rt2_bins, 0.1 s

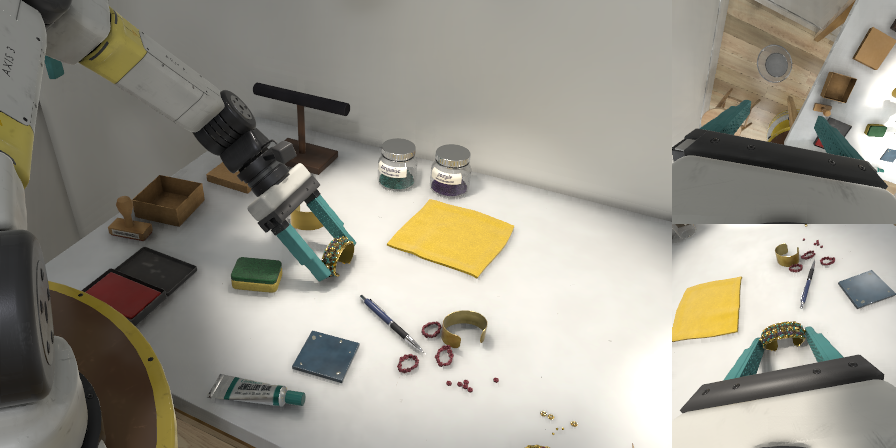R 612 -158 784, 0 -71 -70, -100 0 0, 72. L 540 352 1023, 0 0 -100, 17 -99 0, 110. Camera -65 -533 1402, 71 39 -58, 48 -88 0

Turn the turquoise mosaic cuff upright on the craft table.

0 128 129 128 128 128 128 99 128 128 128 128 128 128 0
